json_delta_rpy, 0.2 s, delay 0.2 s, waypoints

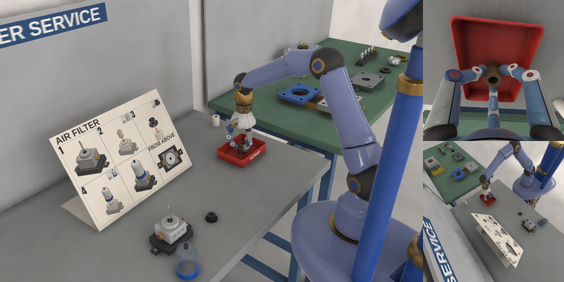R 559 21 915, 0 0 -100, 98 -20 0, 26, tips 0 -21 146, 18 10 146, -19 11 146. Base. Camera -380 850 1699, 69 -50 -52, -60 -80 -2

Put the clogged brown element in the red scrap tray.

{"arm": {"position": {"x": 0.2, "y": -0.3, "z": -1.2}, "rotation": {"roll": -0.1, "pitch": 0.0, "yaw": 0.3}, "grip": 0.22, "thumb": {"thumb_x": 0.0, "thumb_y": -3.4, "thumb_z": 0.4}, "index": {"index_x": 2.7, "index_y": 1.2, "index_z": 0.5}, "middle": {"middle_x": -2.5, "middle_y": 1.5, "middle_z": 0.4}}, "base": {"forward": 0.0, "left": 0.5, "turn_left": 0.0}}
